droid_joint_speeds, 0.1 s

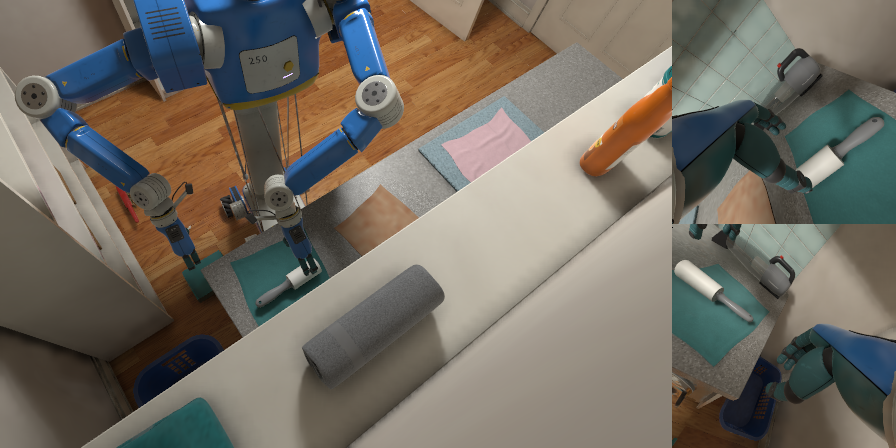R joints -20 78 -8 125 39 -45 43, 417 -386 161, 0 0 -100, 100 3 0, 34, tips 15 22 125, 21 71 125, 4 71 125. L joints 90 11 -101 81 -127 72 -68, 556 -125 175, 0 0 -100, -99 -16 0, 85, tips 15 3 125, 21 -97 125, 4 -97 125. Torso joints 857. Base. Camera 952 -282 1290, -36 24 -90, 44 89 6

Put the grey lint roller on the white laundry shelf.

[0.25, -0.37, -0.34, -0.31, -0.24, 0.04, -0.13, 0.65, 0.000, 0.000, 0.000, 0.000, 0.000, 0.000, 0.000, 0.000, 0.000, -0.21, -0.25, -0.12, -0.43, -0.08, -0.17, -0.02, 0.12, 0.000, 0.000, 0.000, 0.000, 0.000, 0.000, 0.000, 0.000, 0.000, 0.000, 0.000, 0.000, 0.00]
